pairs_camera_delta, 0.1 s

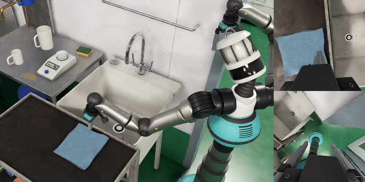R 428 -221 1419, -5 73 68, 97 -13 21, 80. L -240 186 1448, -21 64 74, 54 -56 63, 0. Camera 2072, 4 -73 -68

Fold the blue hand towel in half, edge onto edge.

R: position x=+0 y=+0 z=+0 | L: position x=+4 y=+2 z=+0 rotation rx=-2.8 ry=+3.5 rz=+2.3 grip=+15
